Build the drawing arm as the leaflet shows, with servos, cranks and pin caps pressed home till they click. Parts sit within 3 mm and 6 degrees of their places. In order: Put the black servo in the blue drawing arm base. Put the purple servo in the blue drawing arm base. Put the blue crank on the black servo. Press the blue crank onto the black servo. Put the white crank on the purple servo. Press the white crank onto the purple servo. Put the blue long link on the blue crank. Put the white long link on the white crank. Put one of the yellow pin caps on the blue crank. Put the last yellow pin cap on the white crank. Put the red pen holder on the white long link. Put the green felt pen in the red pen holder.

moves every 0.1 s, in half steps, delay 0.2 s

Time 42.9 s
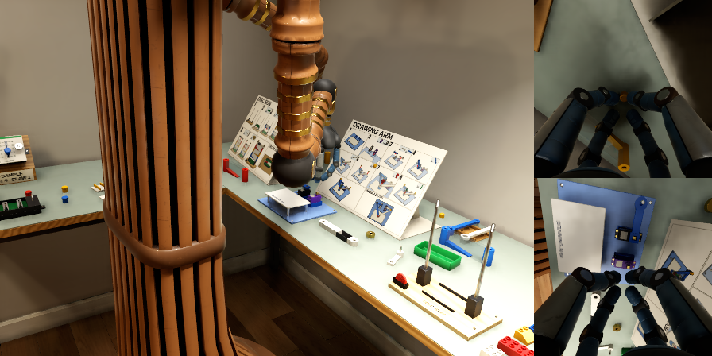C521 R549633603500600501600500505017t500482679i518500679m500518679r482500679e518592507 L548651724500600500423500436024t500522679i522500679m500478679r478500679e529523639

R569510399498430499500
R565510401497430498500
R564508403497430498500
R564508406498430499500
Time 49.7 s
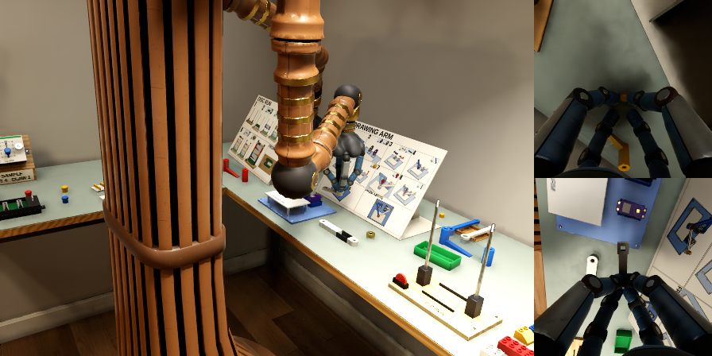C521 R559632594502600499600498490001t500490680i510500680m500511680r489500680e518592503 L548651724500600500423500436024t500522679i522500679m500478679r478500679e529523639

R483530519
R494526501
R499516494502500501500
hold
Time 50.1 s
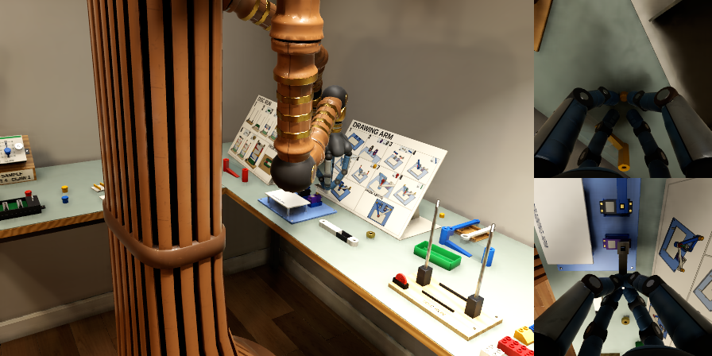C521 R554637601502600499598498478001t500490680i510500680m500511680r489500680e517592506 L548651725500600500423500436024t500522679i522500679m500478679r478500679e529523639

hold
hold
hold
hold
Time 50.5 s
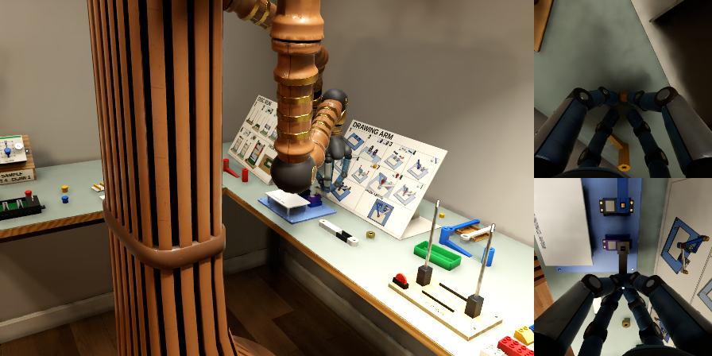C521 R554638601502600500597498478001t500490680i510500680m500511680r489500680e517592506 L548652725500600500423500436024t500522679i522500679m500478679r478500679e529523639

R501500496
hold
R501498496
hold
hold
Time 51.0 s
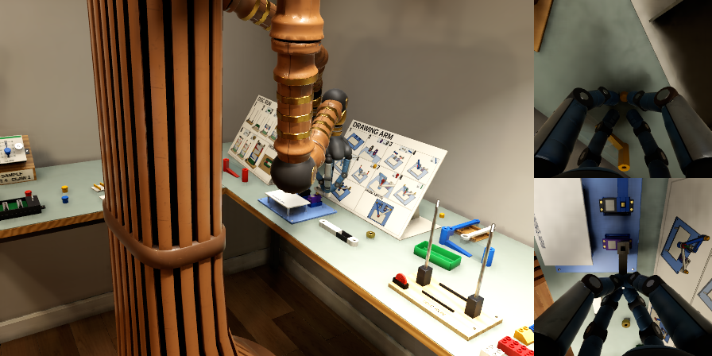C521 R554638601502600500597498478001t500490680i510500680m500511680r489500680e517592505 L548651724500600500423500436024t500522679i522500679m500478679r478500679e529523639

hold
R498504499500498497500
R498506499
R500506497500498497500
R501506498
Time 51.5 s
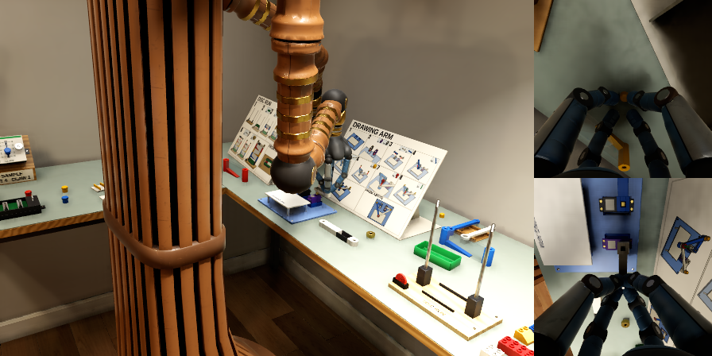C521 R554639601503600499598497479001t500490680i510500680m500511680r489500680e517592505 L548651725500600500423500436024t500522679i522500679m500478679r478500679e529523639

R500508497
R500506497t499507496i489498494
R500504497
R498504499
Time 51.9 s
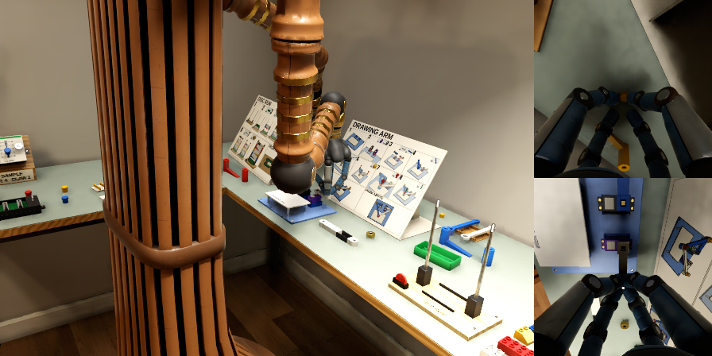C521 R554641601503600499598496479001t500490680i510500680m500511680r489500680e517592505 L548651725500600500423500436024t500522679i522500679m500478679r478500679e529523639

R500504497
R500502497
hold
hold
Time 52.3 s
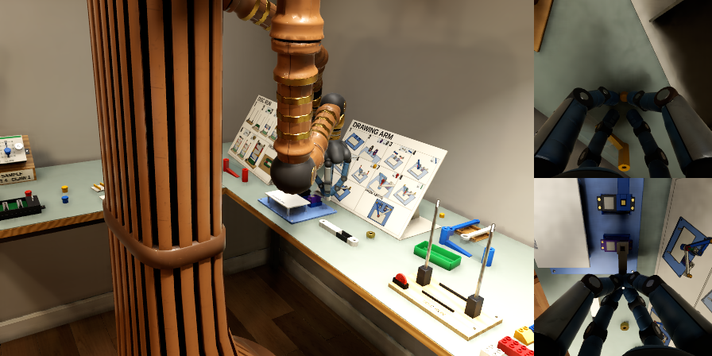C521 R554642601503600499598496479001t500490680i510500680m500511680r489500680e517592505 L548651725500600500423500436024t500522679i522500679m500478679r478500679e529523639

R500500497t499505497i492499495m500492495r510500495
Rt500502499i497500498m500497498r503500498
Rt500499500i501500500m500501500r499500500
Rt500499500i501500500m500501500r498500500
Rt500498500i502500500m500502500r498500500
Rt500498500i503500500m500502500r497500500
Rt500494500i507500500m500505500r495500500
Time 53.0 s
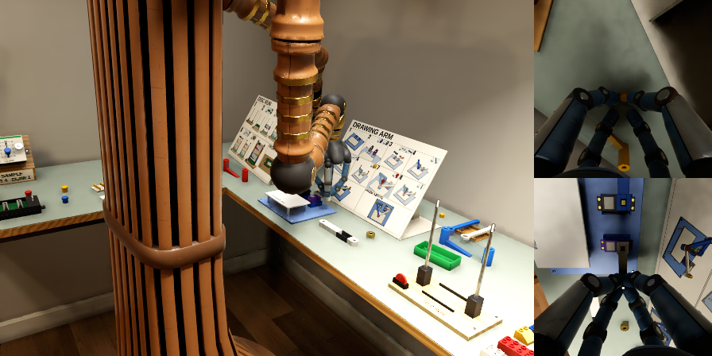C521 R554642601503600499598496479005t500488680i512500680m500513680r487500680e517592504 L548651725500600500423500436024t500522679i522500679m500478679r478500679e529523639

Rt500491499i510500499m500508499r492500499
Rt500493499i507500499m500506499r494500499
hold
R498496499i501500500r499500500
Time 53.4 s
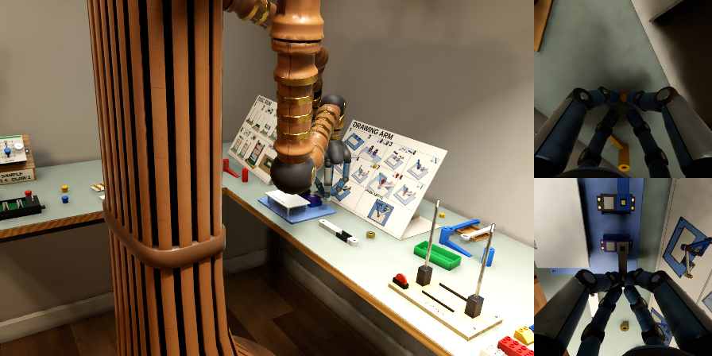C521 R554642601503600499598496479017t500481679i519500679m500518679r482500679e517592504 L548651725500600500423500436024t500522679i522500679m500478679r478500679e529523639

R494482505
R486472512
R475480523
R466496532500500503500e490494533
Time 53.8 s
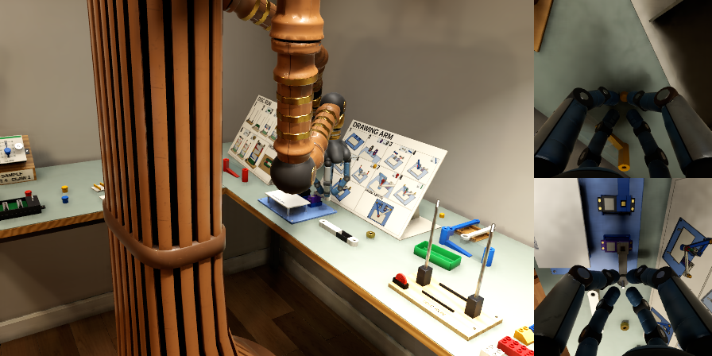C521 R553639602503600499598496479022t500479679i521500679m500521679r480500679e517592506 L548651724500600500423500436024t500522679i522500679m500478679r478500679e529523639

R463508535
R462516536502500504500
R471522528
R478520519
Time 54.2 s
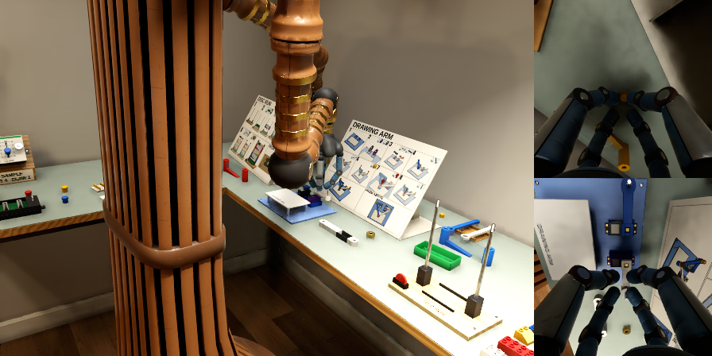C521 R546640609502600499598498479022t500479679i521500679m500521679r480500679e515591512 L548651725500600500423500436024t500522679i522500679m500478679r478500679e529523639

R488510509
R496502499
hold
hold
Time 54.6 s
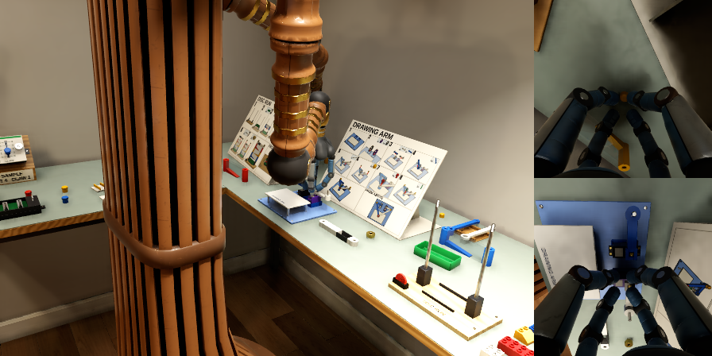C521 R542643613501600500598499479022t500479679i521500679m500521679r480500679e515590514 L548651725500600500423500436024t500522679i522500679m500478679r478500679e529523639

hold
R500502497500500503500
R500504497
R500504497
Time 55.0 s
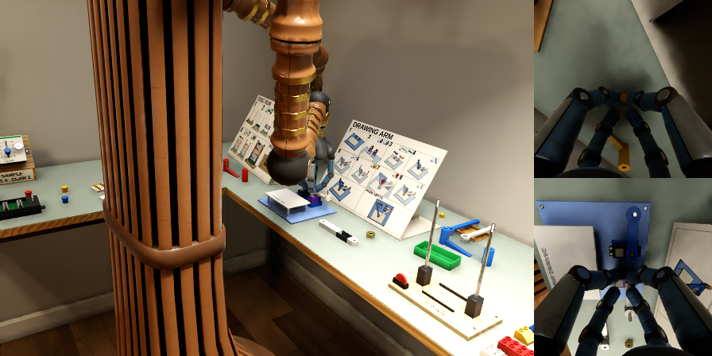C521 R542644613500600500598500479022t500479679i521500679m500521679r480500679e515590513 L548651725500600500423500436024t500522679i522500679m500478679r478500679e529523639

R498504496
R498504496m501500501
R500506497
R498508499
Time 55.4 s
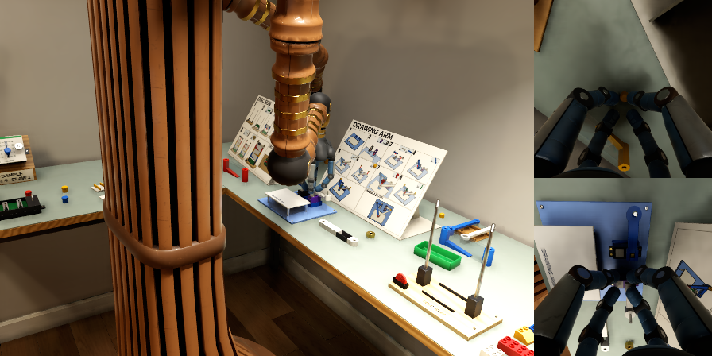C521 R542644613500600500598500479021t500479679i521500679m500520678r480500679e515590513 L548651724500600500423500436024t500522679i522500679m500478679r478500679e529523639

R497498498
hold
R500500497
hold
hold
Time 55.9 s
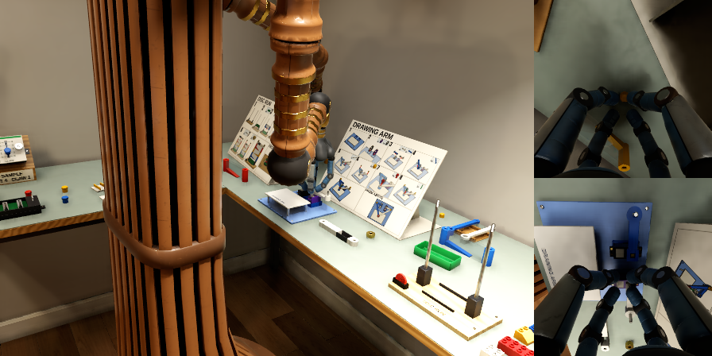C521 R542644613500600500598500479022t500479679i521500679m500520679r480500679e515590513 L548652725500600500423500436024t500522679i522500679m500478679r478500679e529523639

hold
R500480497
R502456494t500498500i502500500m500503500r497500500
R517432485503496500500t500494500i506500500m500507500r494500500
R533420470507492498500
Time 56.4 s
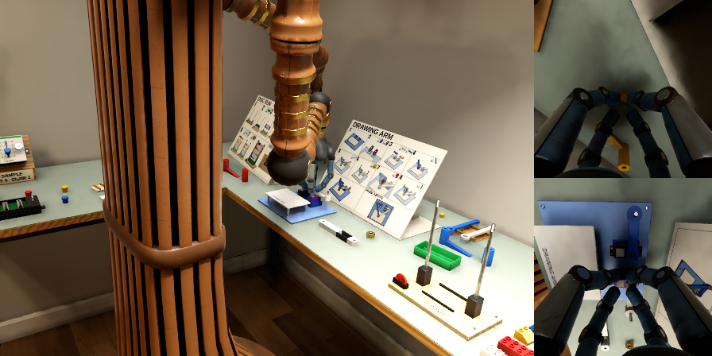C521 R542640613500600500598500479022t500479679i521500679m500521679r479500679e515590514 L548652725500600500423500436024t500522679i522500679m500478679r478500679e529523639

R556420452511488496500
R575428439515484494500
R584434433516482489500
R585438432514480488500
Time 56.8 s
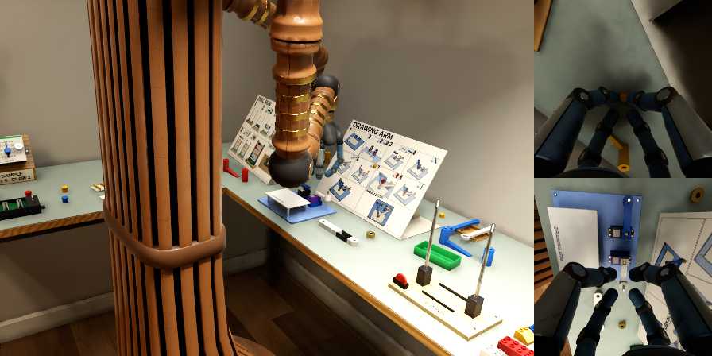C521 R551625606502600507599499486034t500473679i526500679m500527679r474500679e517592507 L548651725500600500423500436024t500522679i522500679m500478679r478500679e529523639

R585440432511478486500
R587440433509476482500
R590440438507474480500
R594444446506474479500
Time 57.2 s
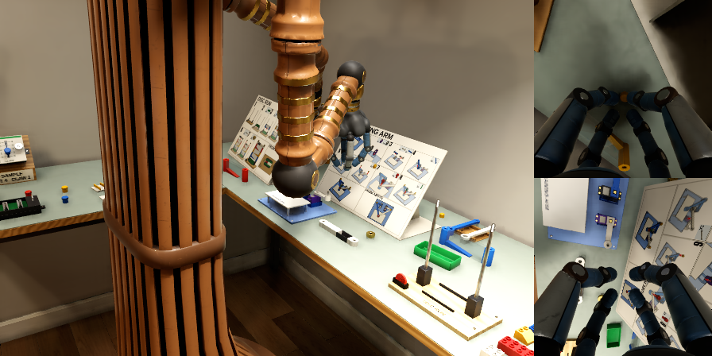C521 R570611592510598519599490502034t500473679i527500679m500527679r474500679e519593498 L548651724500600500423500436024t500522679i522500679m500478679r478500679e529523639

R602446459503474477500
R608450474501474476500
R612452485498474476500
R613452491495474476500
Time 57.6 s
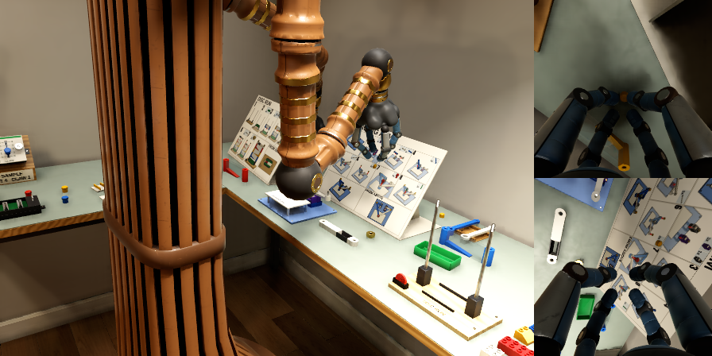C521 R592599582520594526594474521034t500473679i527500679m500527679r474500679e522592501 L548651724500600500423500436024t500522679i522500679m500478679r478500679e529523639

R613454493494474475500
R614456492494474475500e539480565
R616454490492474474500
R613454493491474476500
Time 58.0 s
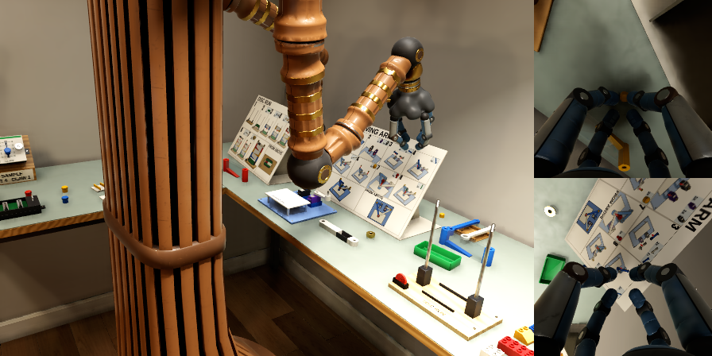C521 R617589580530591528582460541034t500473679i527500679m500527679r474500679e530589515 L548651725500600500423500436024t500522679i522500679m500478679r478500679e529523639

R614454492489474479500
R614458492485474483500
R612482492484476485500
R602514492484476488500
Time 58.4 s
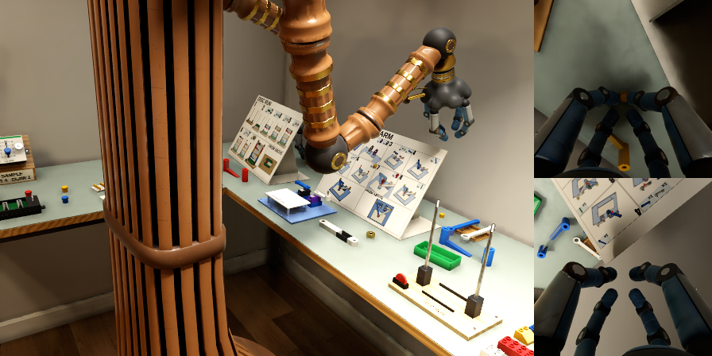C521 R643579578538588528565453560034t500473679i527500679m500527679r474500679e544581527 L548651724500600500423500436024t500522679i522500679m500478679r478500679e529523639

R565562494481476498500
R528602496477476510500
R507618500475476516500
R500620503476476522500
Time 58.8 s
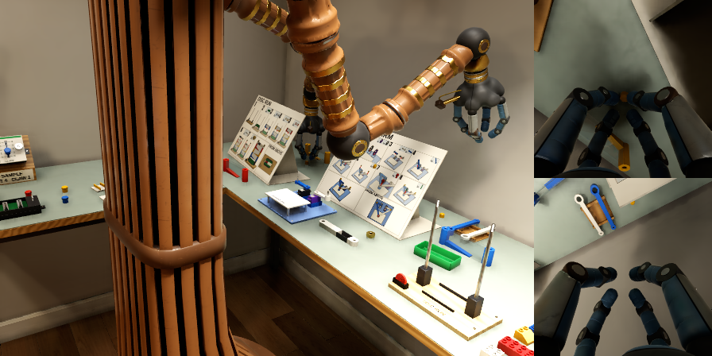C521 R661591577533592521549464579034t500473679i527500679m500527679r474500679e553577529 L548651724500600500423500436024t500522679i522500679m500478679r478500679e529523638

R500622503476476525500e532478517
R500622503478476526500e539470522
R500618503481480525500
R500612500483482522500
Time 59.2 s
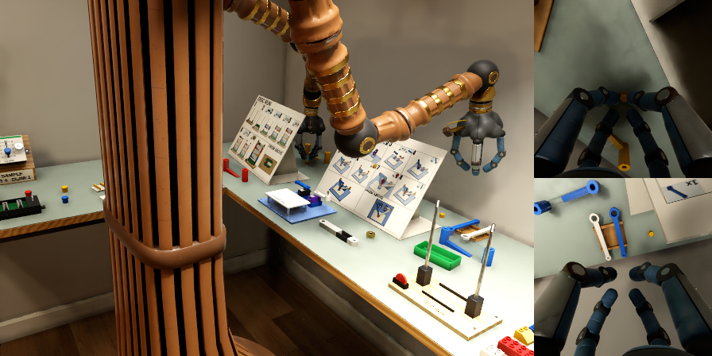C521 R661614577514598510539485591034t500473679i527500679m500527679r474500679e560573531 L548651724500600500423500436024t500522679i522500679m500478679r478500679e529523638

R500604497489484514500
R498596499496488505500
R496576499501492498500
R494552498
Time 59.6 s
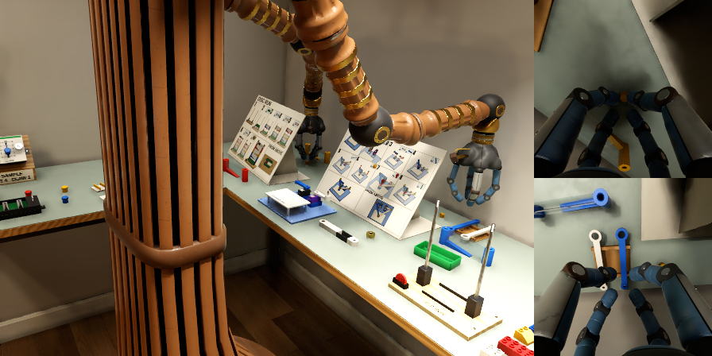C521 R661639577499600499528501596034t500473679i527500679m500527679r474500679e567568532 L548651724500600500423500436024t500522679i522500679m500478679r478500679e529523638

R497526498
R498508499
hold
hold
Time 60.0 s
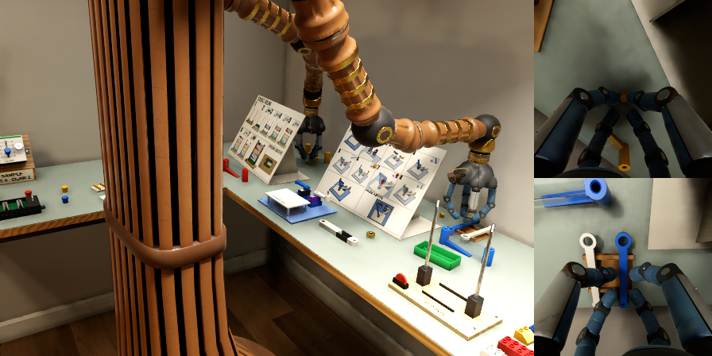C521 R661649577499600500525500597034t500473679i527500679m500527679r474500679e567569531 L548651724500600500423500436024t500522679i522500679m500478679r478500679e529523638

hold
hold
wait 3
R497512500
R496526499
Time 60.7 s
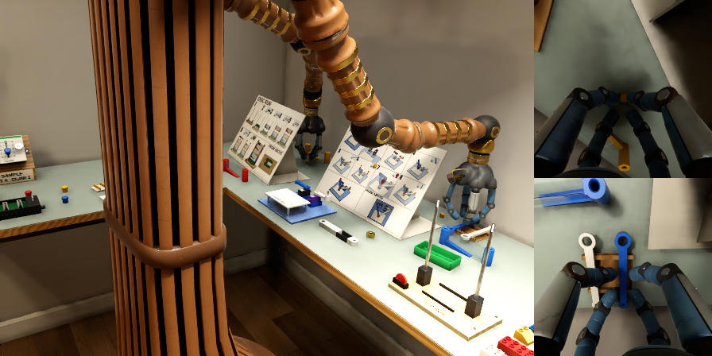C521 R661649577500600500525500597034t500473679i527500679m500527679r474500679e567569531 L548651724500600500423500436024t500522679i522500679m500478679r478500679e529523639

R497526498
R500520497
R498510499501498498500
hold
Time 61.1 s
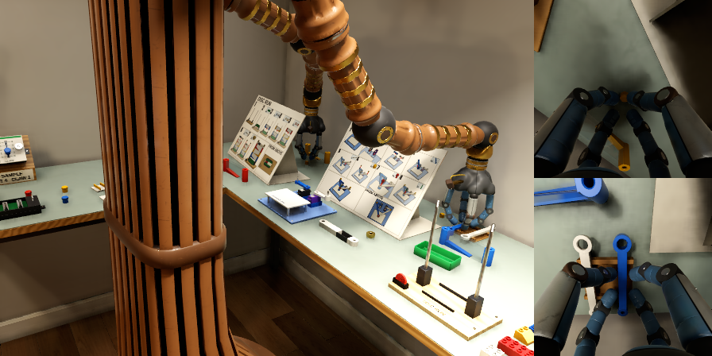C521 R661655577500600500525500597034t500473679i527500679m500527679r474500679e568568531 L548651724500600500423500436024t500522679i522500679m500478679r478500679e529523639

hold
Rt500503500i497500500m500496500r504500500
Rt500505500i495500500m500494500r506500500
Rt500505500i494500500m500494500
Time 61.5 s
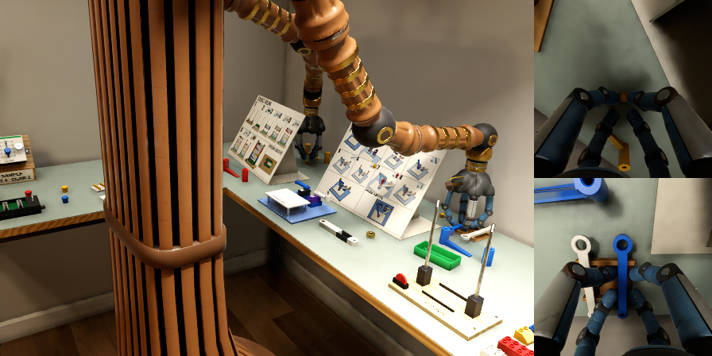C521 R661655577500600500525500597033t500474679i526500679m500527679r474500679e567569531 L548651724500600500423500436024t500522679i522500679m500478679r478500679e529523639

Rt500505500i494500499m500494499r506500499
Rt500501500i497500499m500498499r502500499
Rt500503498i495500497m499494497r506500497
Rt500506496i491499495m499490495r510500495
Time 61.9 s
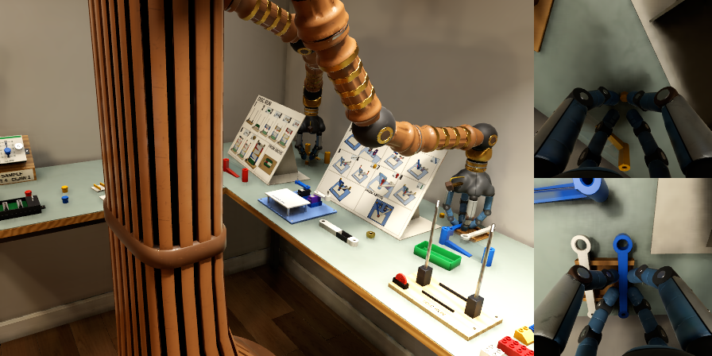C521 R661655577500600500525500597024t500478679i522501680m501522680r479500680e567569531 L548651724500600500423500436024t500522679i522500679m500478679r478500679e529523639

hold
Rr509502495
Ri492498496m498493496r507503496
hold
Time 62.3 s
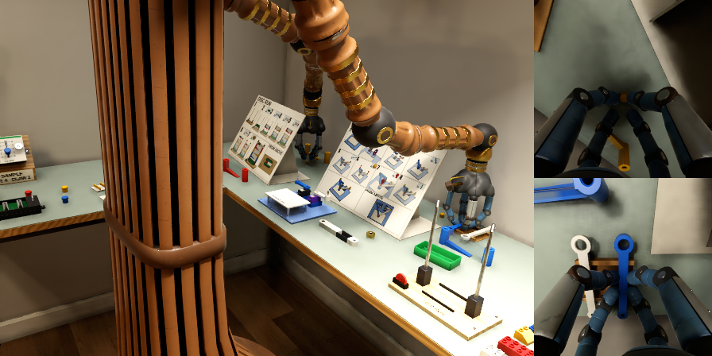C521 R661655577500600500525500597020t500480678i520501678m502520678r481498678e567569531 L548651724500600500423500436024t500522679i522500679m500478679r478500679e529523639

R500494497i492497497
R498478496
R496458492
R489438474500498500500i492496496m497493497r507504497
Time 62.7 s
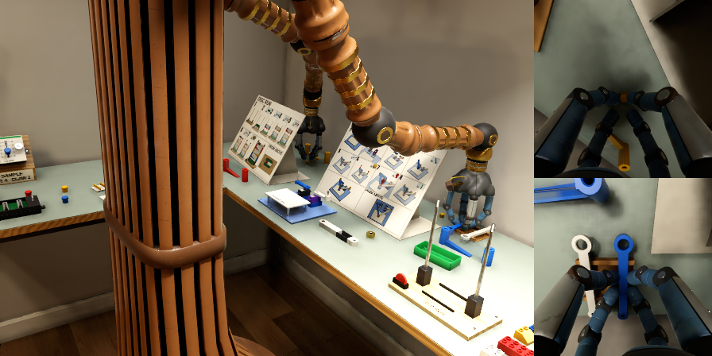C521 R661654577500600500525499597020t500480678i520501679m502520678r481498678e567569531 L548651724500600500423500436024t500522679i522500679m500478679r478500679e529523639

R481424453500494500500
R471422430499492502500
R462426415499490502500
R444436415501490498500e447540457
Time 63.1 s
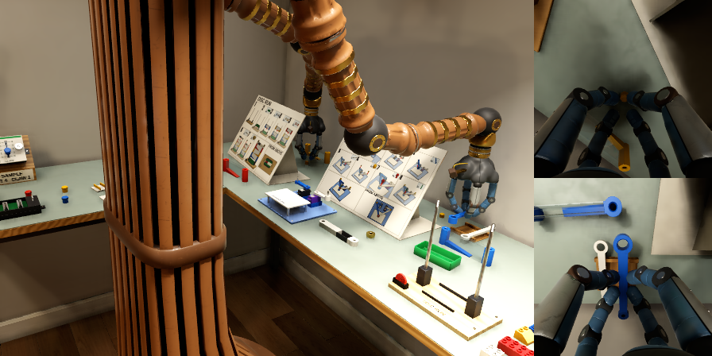C521 R656636565501600501520499598020t500480678i520501679m502520678r481499678e560575525 L548651724500600500423500436024t500522679i522500679m500478679r478500679e529523639

R428446420505488494500
R413456429503486492500
R402464438502486494500i492495496m496493497r507505497
R391470452502486494500
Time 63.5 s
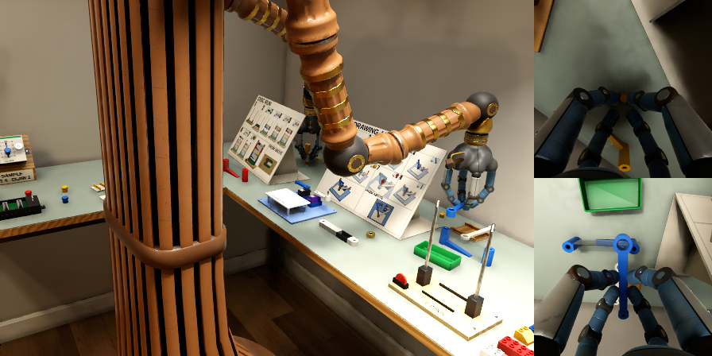C521 R642626551507600504512495599020t500480678i520501679m502520678r481499678e544586512 L548651724500600500423500436024t500522679i522500679m500478679r478500679e529523639

R384474467501486496500
R380480489501484498500
R380486509503482500500
R381490525503484500500
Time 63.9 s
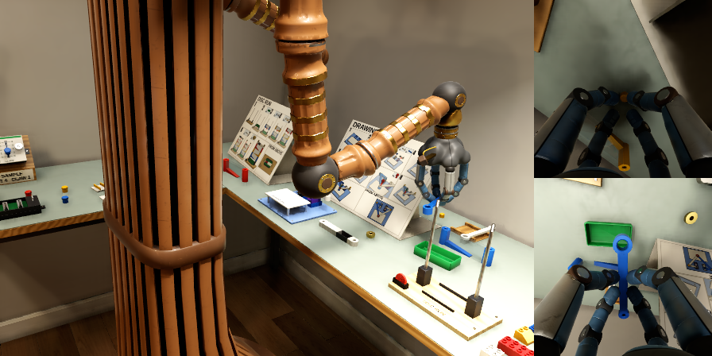C521 R618619545512599507500493600020t500480678i520501679m501520679r481499679e525592495 L548651724500600500423500436024t500522679i522500679m500478679r478500679e529523639

R382492539502484501500
R387496549502482504500i492494496m495492496r507505496
R395500558502482504500
R404508570501482506500
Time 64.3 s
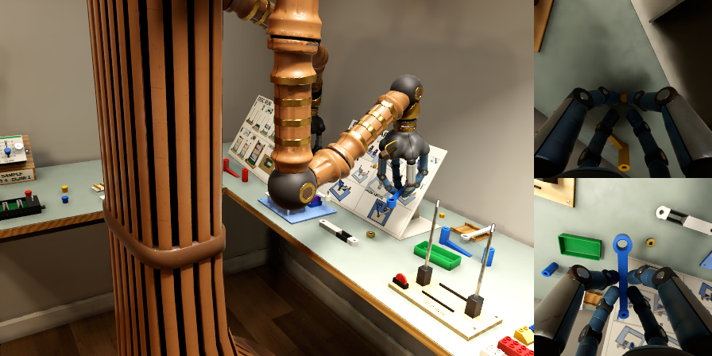C521 R592618553512599510488492599020t500480678i520501679m501520679r481499679e514593484 L548651724500600500423500436024t500522679i522500679m500478679r478500679e529523639

R410514582500482507500
R413518587497482508500
R415516588498482506500
R416516590498484506500
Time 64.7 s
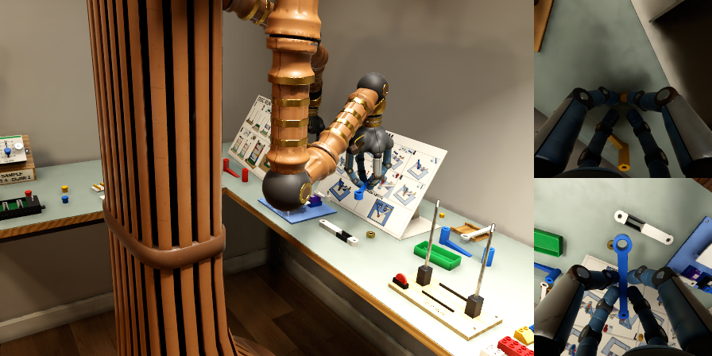C521 R573620570507599509475493597020t500480678i520501679m501520679r481499678e513593485 L548651724500600500423500436024t500522679i522500679m500478679r478500679e529523639

R418516588498486506500
R418516588498486506500
R418516588498486503500
R418516588498486503500
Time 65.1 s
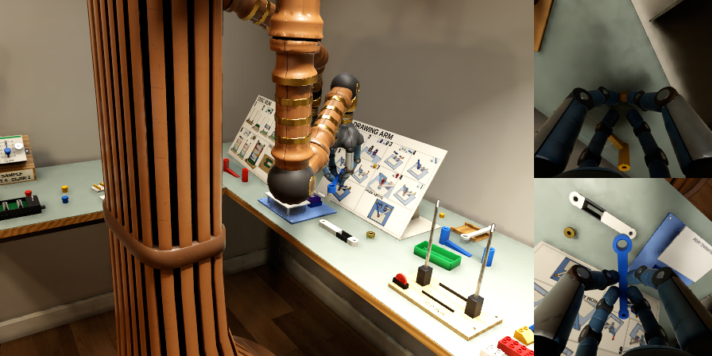C521 R552625593502600507463495593020t500480678i520501679m501520679r481499678e516593496 L548651724500600500423500436024t500522679i522500679m500478679r478500679e529523639

R418516588498486503500
R420520585498488503500
R424524580495490504500m494493496
R440534562495494504500
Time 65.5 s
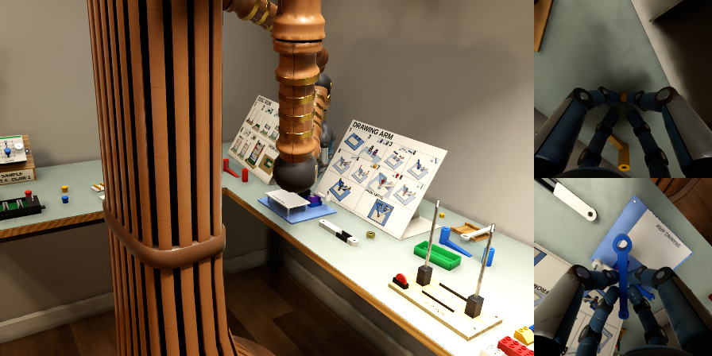C521 R537629610501600503456497590020t500480678i520501679m501520679r481499678e519591510 L548651725500600500423500436024t500522679i522500679m500478679r478500679e529523639

R460542542499496502500
R480538520
R494530505
R501516498502500501500
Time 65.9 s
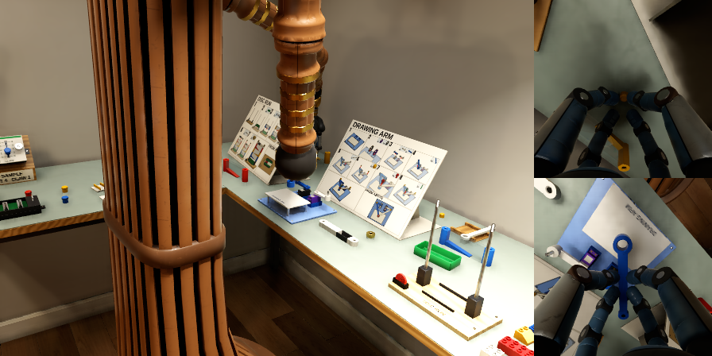C521 R527637621500600500452500588020t500480678i520501679m501520678r481499678e519589519 L548652725500600500423500436024t500522679i522500679m500478679r478500679e529523639

hold
R501498498
R500500497502500501500
hold
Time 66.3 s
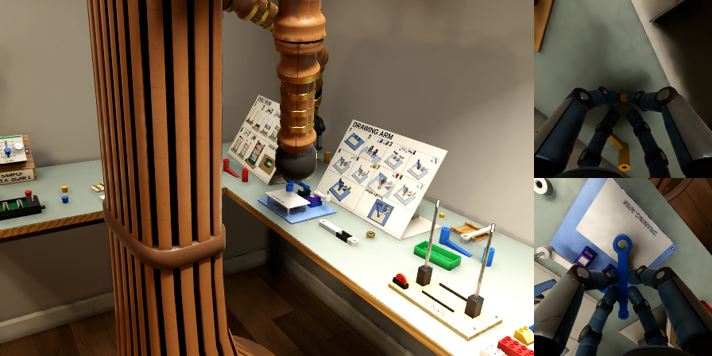C521 R527639621499600500452500588020t500480678i520501679m501520678r481499678e519589518 L548651724500600500423500436024t500522679i522500679m500478679r478500679e529523639

hold
R501502496
R501506496500502500500
R500506497
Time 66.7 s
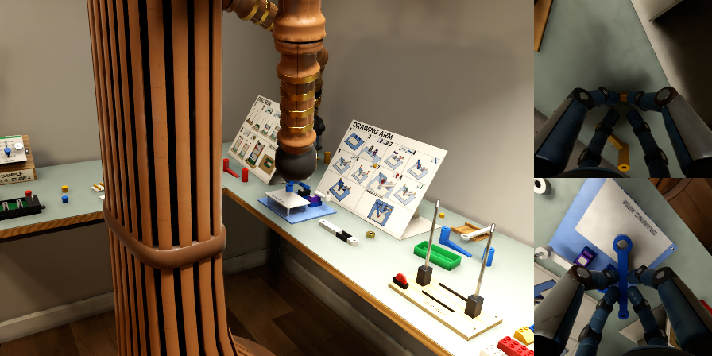C521 R527640621499600501452499588020t500480678i520501679m501520678r481499678e519589518 L548651724500600500423500436024t500522679i522500679m500478679r478500679e529523639

R498506499
R498508499
R500508497
hold
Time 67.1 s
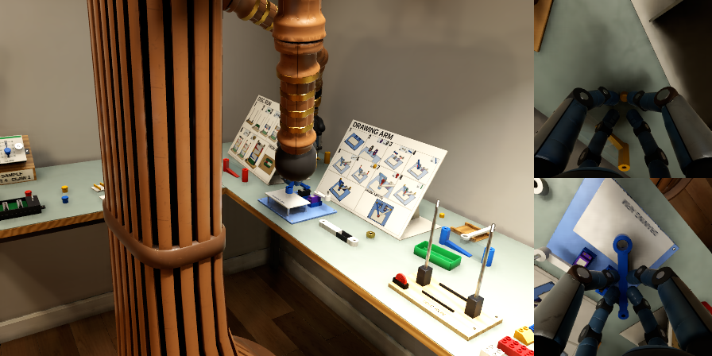C521 R527642621499600500453499588020t500480678i520501679m501520678r481499678e519589518 L548651725500600500423500436024t500522679i522500679m500478679r478500679e529523639

hold
R500500497
hold
hold
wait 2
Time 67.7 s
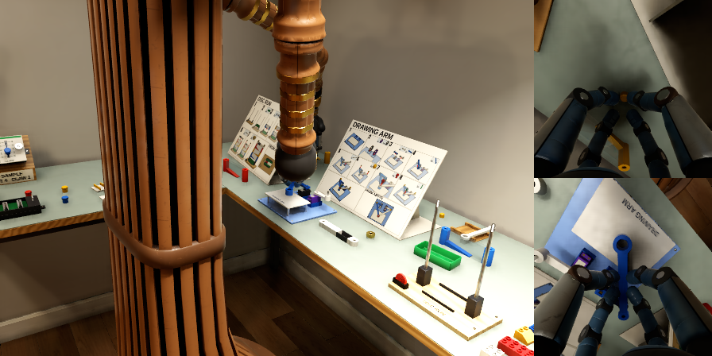C521 R527642621499600501453499588020t500480678i520500679m501520678r481499678e519589518 L548651725500600500423500436024t500522679i522500679m500478679r478500679e529523639

R501500496
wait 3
R498500499i492500496m499492496r508501496
R498504499498502499500
R498506499
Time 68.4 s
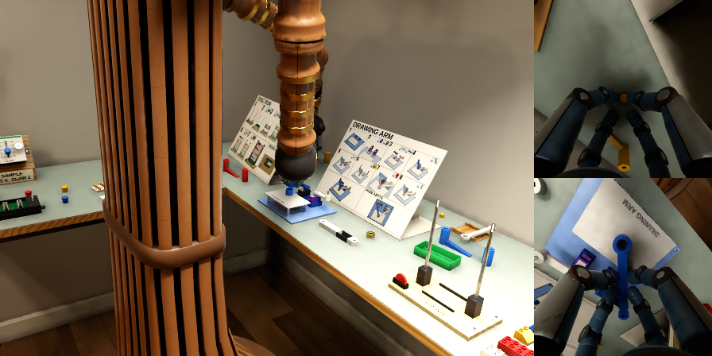C521 R527643620499600500453499588020t500480678i520501679m501520678r481499678e519589517 L548651725500600500423500436024t500522679i522500679m500478679r478500679e529523639

R501508498
R501508498500500500500
R500506497
R500504497
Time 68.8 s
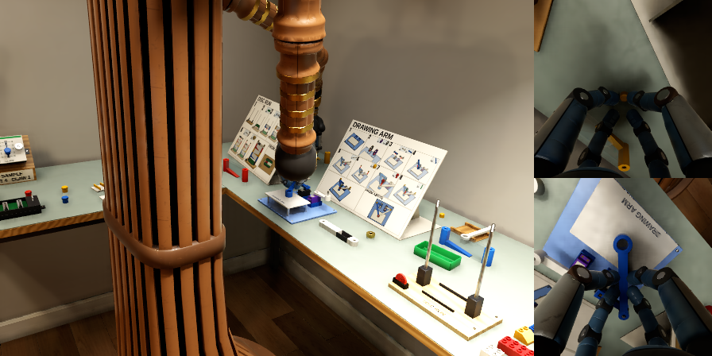C521 R527645621499600499454500589020t500480678i520502678m502519678r482498678e519589518 L548651725500600500423500436024t500522679i522500679m500478679r478500679e529523639

hold
hold
hold
Rt500502499i496499498m499496498r504501498
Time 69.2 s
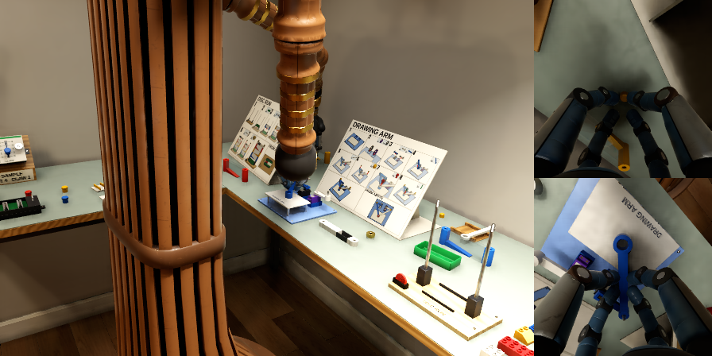C521 R527645621499600499454500589020t500480678i520502678m503520678r482498678e519589518 L548651725500600500423500436024t500522679i522500679m500478679r478500679e529523639

Rt500501500i499500500m500499500r501500500
Rt500499500i501500500m500501500r499500500
Rt500498500i502500500m500502500r498500500
Rt500498500i502500500m499502500r498500500
Rt500497500i503499500m499503500r497500500
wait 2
Rt500499500i502499500m499502500r497501500
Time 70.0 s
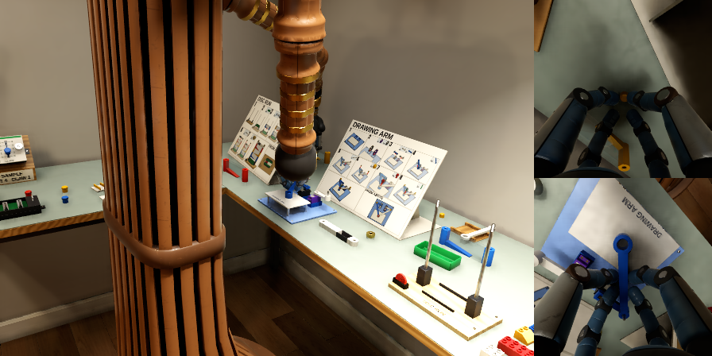C521 R527645621499600499454500589028t500476678i524502679m502523678r478498678e519589518 L548651725500600500423500436024t500522679i522500679m500478679r478500679e529523639

Ri502499500r497501500
R500490497t500499500i502499500m498502500r497501500
R501472496
R510452487500502500500t500499501m499502501r498501501
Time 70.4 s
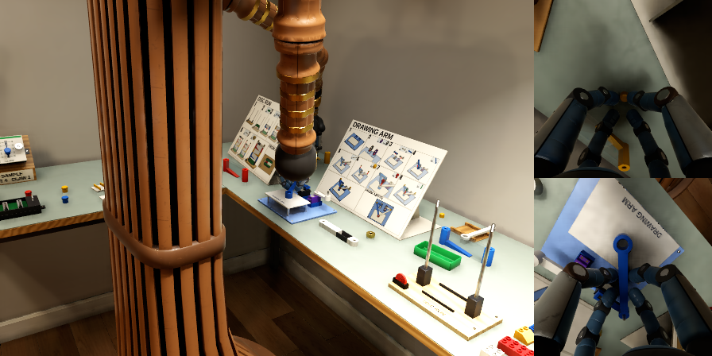C521 R527645620499600499454500589031t500475678i525501679m501525678r475499678e519589518 L548651725500600500423500436024t500522679i522500679m500478679r478500679e529523639

R530438470500504500500
R554440448500506500500i501499500m500501500
R575456429503508500500
R586470420506510499500
